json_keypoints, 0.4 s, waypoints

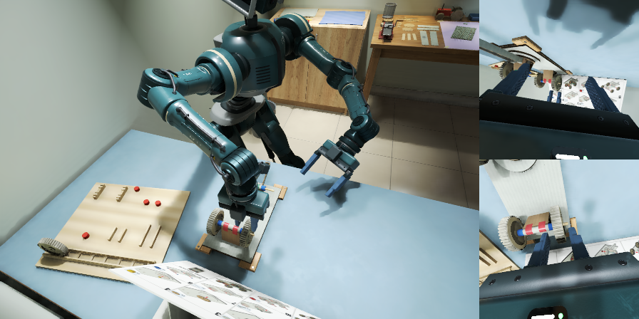R 453 -513 117, 0 0 -100, 93 36 0, 34. L 497 -250 83, -20 -76 -62, 97 -26 0, 100. Base. Camera 744 -764 712, -54 48 -69, 71 69 -9
{"right": {"points": [453.6, -512.2, 237.4, 428.0, -522.2, 117.5, 478.5, -503.0, 117.3]}, "left": {"points": [521.3, -159.7, 157.4, 554.6, -266.2, 83.0, 439.0, -234.8, 82.7]}, "base": [0.0, 0.0, 0.000]}

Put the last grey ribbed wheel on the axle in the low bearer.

{"right": {"points": [403.8, -530.9, 270.8, 378.8, -542.4, 150.9, 426.0, -516.1, 150.8]}, "left": {"points": [520.3, -160.0, 157.7, 553.7, -266.4, 83.2, 438.0, -235.0, 83.0]}}
